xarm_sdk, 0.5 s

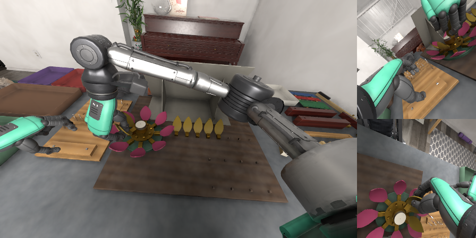R 441 48 131, 35 -27 -90, -62 65 -44, 0, tips 16 40 124, 22 54 125, 6 51 124, -11 43 56, -22 41 51. L 491 239 96, 33 -26 -91, -71 57 -42, 58, tips 15 -10 124, 24 -84 125, 6 -83 126, -10 -41 66, -21 -39 60. Base. Camera 173 -26 429, 66 -25 -70, -29 -95 6
right.set_servo_cartesian([441.2, 48.3, 131.4, -154.0, 3.4, -134.7])
right.set_gripper_position(0)
right.move_thumb(15.7, 39.6, 123.6)
right.move_index(21.7, 53.5, 124.7)
right.move_middle(6.1, 50.8, 124.4)
right.move_ring(-10.5, 43.1, 56.1)
right.move_little(-21.8, 41.4, 50.7)
left.set_servo_cartesian([490.8, 239.4, 96.2, -155.1, 0.1, -128.7])
left.set_gripper_position(518)
left.move_thumb(15.5, -10.1, 124.2)
left.move_index(23.5, -83.7, 125.5)
left.move_middle(6.1, -83.4, 125.5)
left.move_ring(-10.0, -40.6, 66.0)
left.move_little(-21.1, -39.0, 59.9)
base.move(0.0, 0.0, 0.0)

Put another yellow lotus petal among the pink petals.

right.set_servo_cartesian([442.7, 47.6, 114.7, -153.1, 0.2, -133.3])
right.set_gripper_position(5)
right.move_thumb(15.7, 70.6, 107.6)
right.move_index(19.7, 37.5, 117.7)
right.move_middle(4.5, 34.4, 114.0)
right.move_ring(-10.8, 43.4, 56.0)
right.move_little(-21.0, 40.6, 51.3)
left.set_servo_cartesian([490.7, 239.3, 96.1, -155.1, 0.1, -128.7])
left.set_gripper_position(521)
left.move_thumb(15.8, -10.2, 124.3)
left.move_index(23.5, -84.6, 125.5)
left.move_middle(6.1, -83.6, 125.5)
left.move_ring(-10.0, -40.9, 65.9)
left.move_little(-21.6, -39.6, 59.2)
base.move(-0.2, 0.0, 0.0)
